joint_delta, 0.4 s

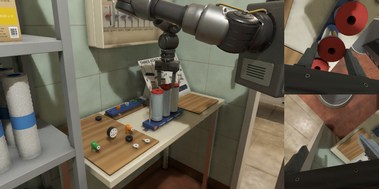R joints 139 24 -85 138 -66 47 -142, 291 -125 422, 0 0 -100, 0 100 0, 110. L joints 113 45 -121 126 -69 5 -54, 433 306 187, 0 0 -100, -66 -75 0, 59. Torso joints 756. Base. Camera -445 726 481, 89 -30 -34, -31 -95 1

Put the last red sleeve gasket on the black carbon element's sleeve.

L484499497495506485496494 B500500500
